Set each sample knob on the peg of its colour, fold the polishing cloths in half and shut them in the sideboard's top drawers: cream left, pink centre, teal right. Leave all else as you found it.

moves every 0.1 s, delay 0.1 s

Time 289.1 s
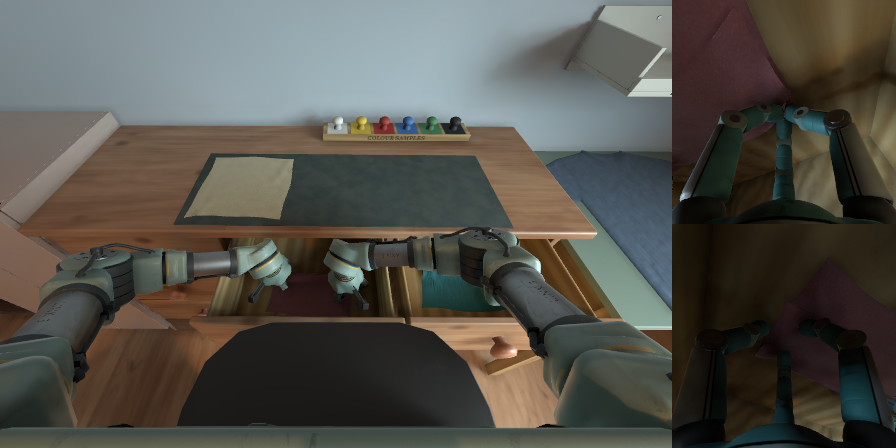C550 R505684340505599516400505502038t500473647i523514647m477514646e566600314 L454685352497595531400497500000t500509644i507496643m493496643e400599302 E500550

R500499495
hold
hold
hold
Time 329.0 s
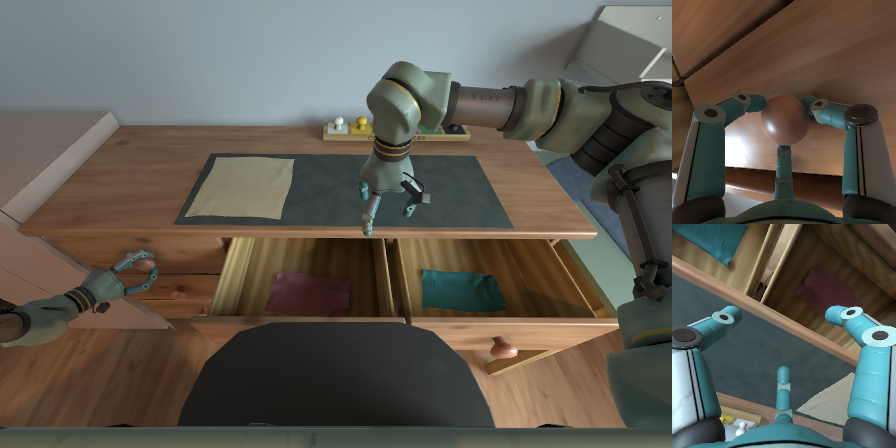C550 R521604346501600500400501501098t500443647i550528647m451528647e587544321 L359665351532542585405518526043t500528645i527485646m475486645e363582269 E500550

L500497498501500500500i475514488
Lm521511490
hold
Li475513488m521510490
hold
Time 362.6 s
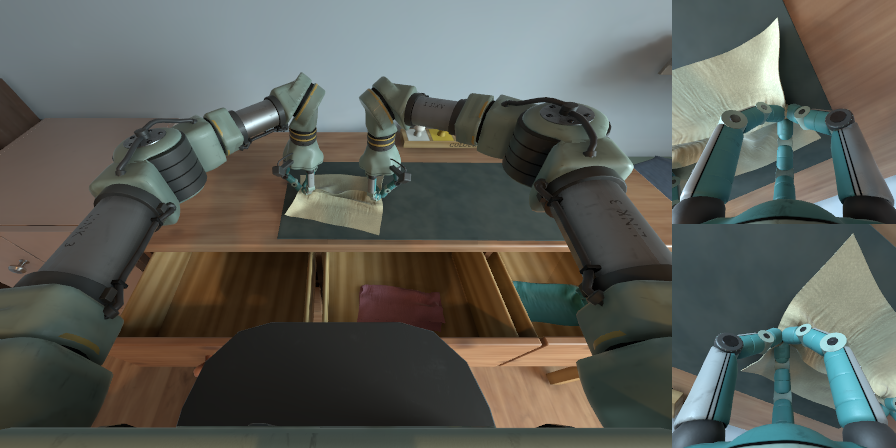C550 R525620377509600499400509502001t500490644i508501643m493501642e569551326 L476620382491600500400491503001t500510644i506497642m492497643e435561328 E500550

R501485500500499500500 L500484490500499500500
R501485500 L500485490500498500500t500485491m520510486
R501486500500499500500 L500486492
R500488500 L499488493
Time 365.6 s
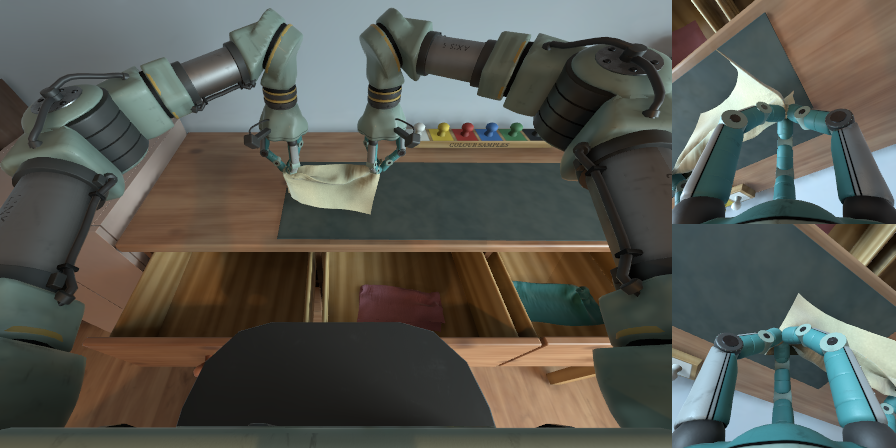C550 R520594372506600500400506500001t500490644i508501643m493501642e571535325 L469594372495600500400495501001t500510644i507497642m492497643e421546325 E500550

R462485473 L460486473
R461489473499500501500 L459489473499500499500
R461490472 L459491473
R462491472 L460491473
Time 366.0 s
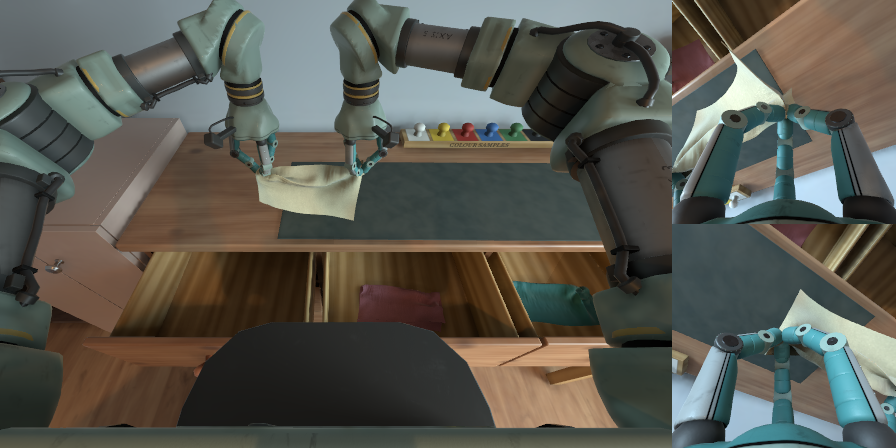C550 R508589364505600500400505500001t500490644i508501643m493501642e566532325 L456590363496600499400496500001t500510644i507497642m492497643e407543320 E500550

R462492472 L460492472499500500500
R462492472499500501500 L460492472
R462493471 L460493471498500500500
R462494470 L461494470
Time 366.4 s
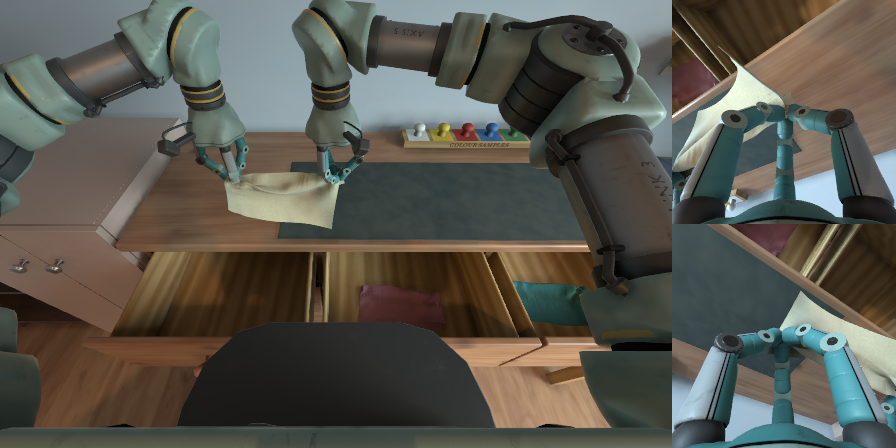C550 R496587355504600499400504500001t500490644i508501643m493501642e559531326 L443588355496600498400496500001t500510644i507497642m492497643e393543313 E500550

R463496469499500501500 L462496469
R463497468 L462497468499500500500
R463499467 L463498468
R463499467499500500500 L464498467498500500500
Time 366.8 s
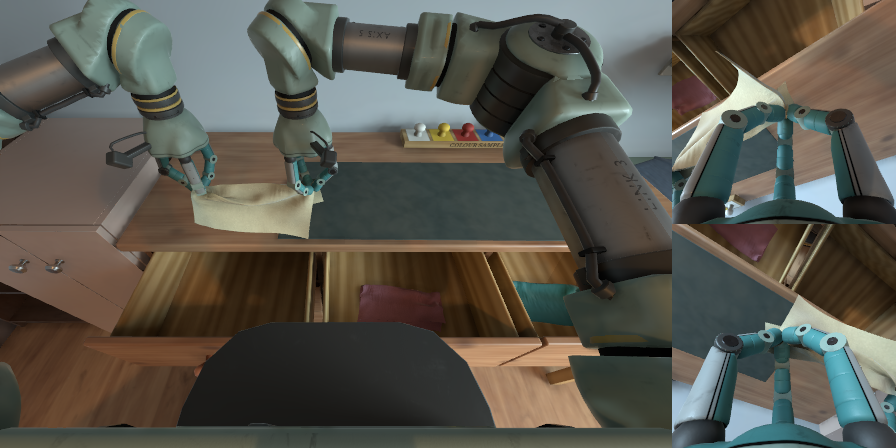C550 R483586346504600498400504500001t500490644i508501643m493501642e550531326 L431587345497600497400497501001t500510644i507497642m492497643e382542303 E500550

R464500467 L464499466
R464500467498500500500 L464500466
R465500466 L464500467499500500500
R465500466 L466500467
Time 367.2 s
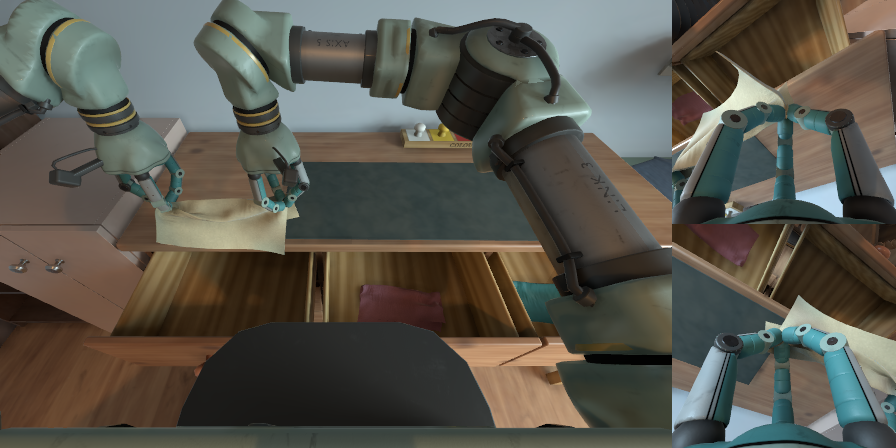C550 R471587335504600497400504500001t500490644i508501643m493501642e540531325 L419587335497600496400497501001t500510644i507497642m492497643e371543292 E500550

R468500468499500501500 L469500469498500500500
R471500472 L472501472
R479500478 L479501478
R486500485 L486500485
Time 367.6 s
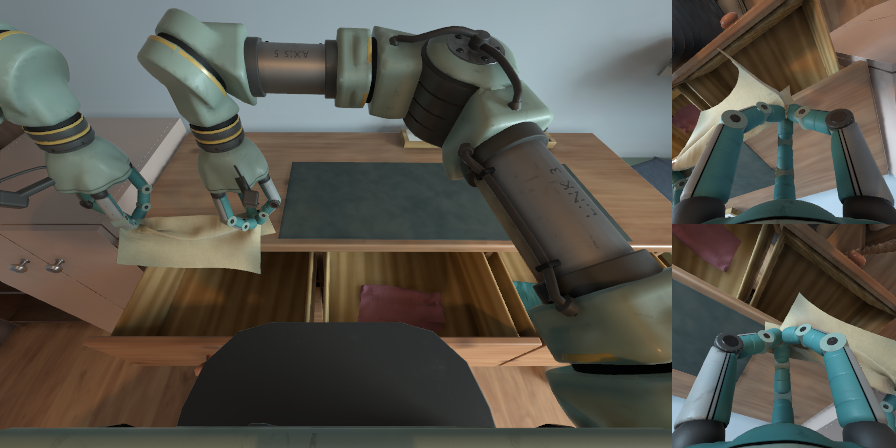C550 R461587326504600496400504500001t500490644i508501643m493501642e530532324 L408588326497600495400497501001t500510644i507497642m492497643e364544280 E500550

R493499491499500500500 L493499491
hold
hold
hold
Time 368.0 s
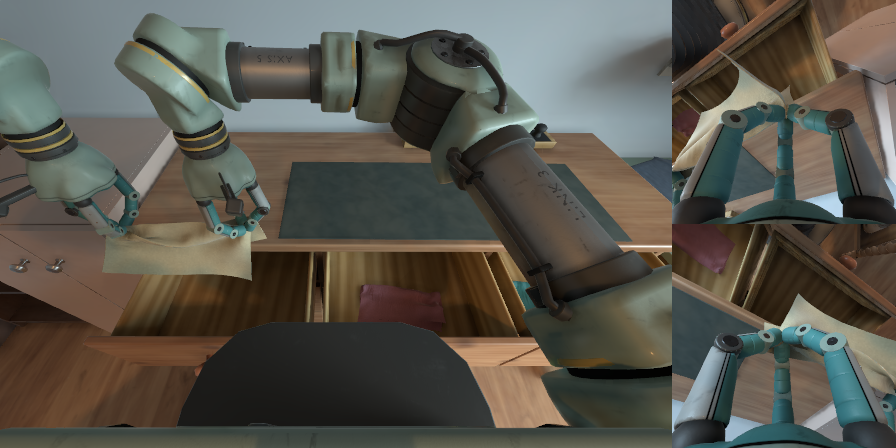C550 R458587323504600495400504500001t500490644i508501643m493501642e527533323 L405588323497600494400497501001t500510644i507497642m492497643e361544275 E500550

hold
hold
hold
R502499499 L502498500
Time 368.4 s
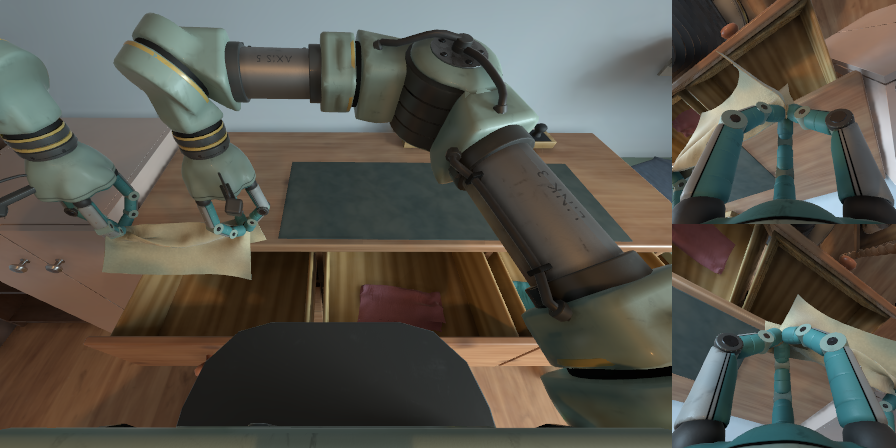C550 R458587323504600495400504500001t500490644i508501643m493501642e526533323 L405588323497600494400497501001t500510644i507497642m492497643e361544275 E500550

hold
hold
hold
hold
hold
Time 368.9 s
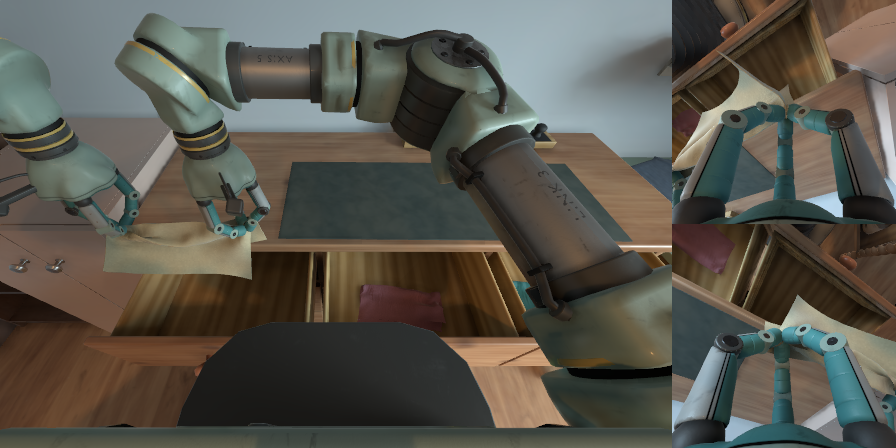C550 R458587323504600495400504500001t500490644i508501643m493501642e526533323 L405588323497600494400497501001t500510644i507497642m492497643e361544275 E500550

R501503499 L501502498
R501508498 L501507498
R501518497 L500517498
R500527496499500500500 L499526498
R500536495498500500500 L498535497499500500500
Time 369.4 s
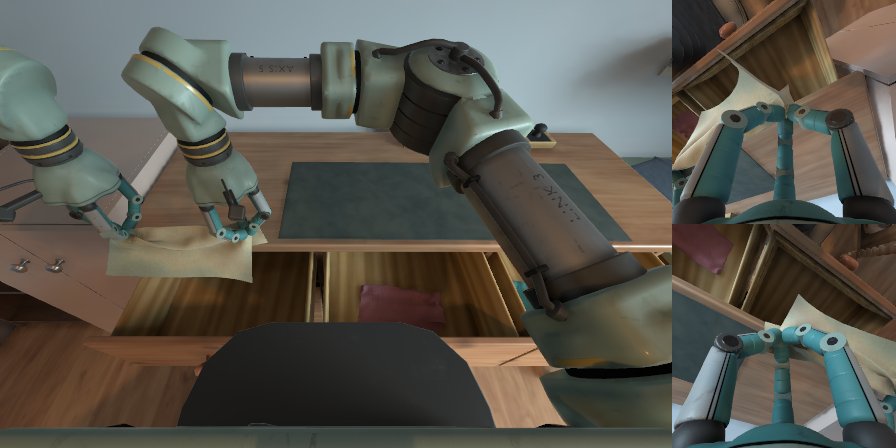C550 R458591323504600495400504500001t500490644i508501643m493501642e526534323 L405591323497600494400497501001t500510644i507497642m492497643e361546275 E500550

R499542494e498537504 L498541496
R499545494497500500500 L499545495
R499546494 L499546496
R499547494497500501500 L499546496
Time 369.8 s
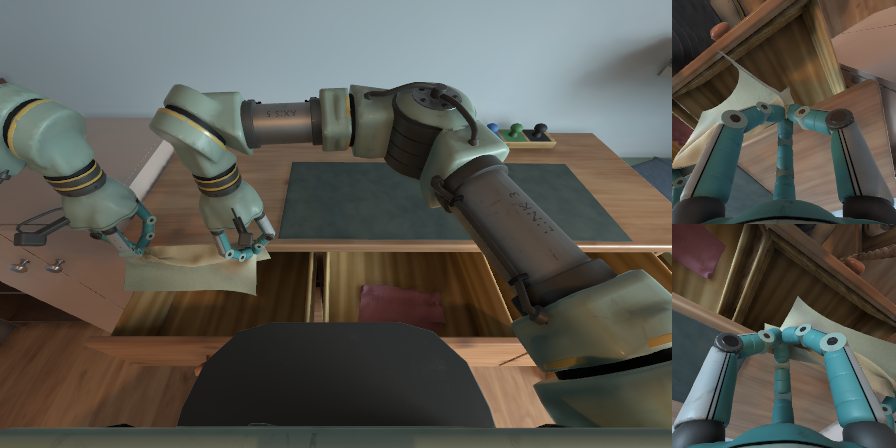C550 R457605322504600492400504500001t500490644i508501643m493501642e526545324 L404605322497600493400497501001t500510644i507497642m492497643e360551274 E500550

R498547494498500501500 L499546497499500500500
R499548494497500501500 L500547497
R499548494497500500500 L501547497
R500548493497500500500 L501547497
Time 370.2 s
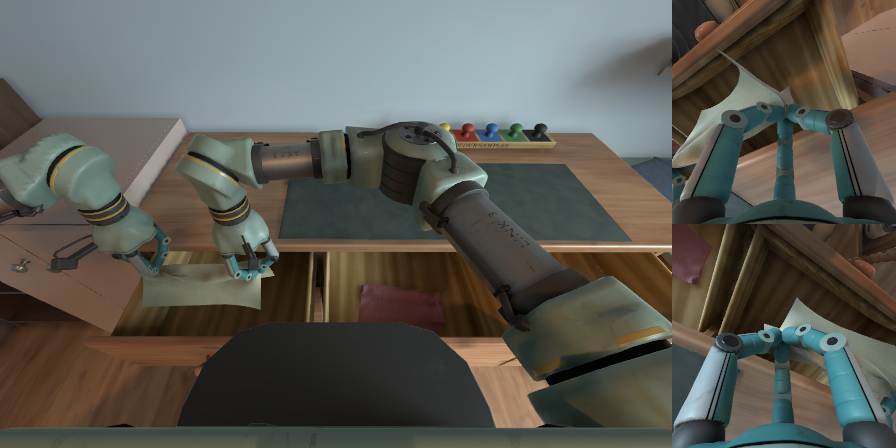C550 R456620320504599489400504500001t500490644i508501643m493501642e525557325 L404620322497600492400497501001t500510644i507497642m492497643e360557273 E500550

R500547493497500500500 L501547496
R501547493497500500500 L501547495499500500500
R501546494497500500500i479492486 L501546495
R502543494497500500500 L501543496
